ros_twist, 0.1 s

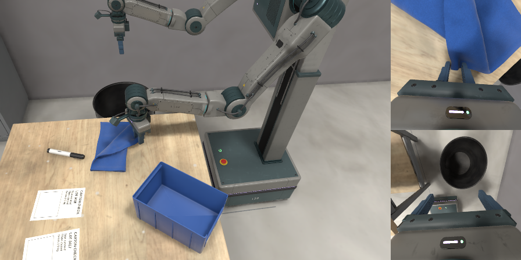R 723 -241 902, 0 0 -100, 0 -100 0, 110. L 670 290 814, 2 -4 -100, 41 -91 4, 27. Camera 647 1048 1660, -17 -67 -73, -98 17 8

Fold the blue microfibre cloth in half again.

right_twist: {linear: {x: 0.000, y: 0.000, z: 0.000}, angular: {x: 0.00, y: 0.00, z: 0.00}}
right_gripper: {position: 0.110}
left_twist: {linear: {x: 0.011, y: -0.023, z: -0.003}, angular: {x: 0.00, y: 0.00, z: 0.00}}
left_gripper: {position: 0.014}
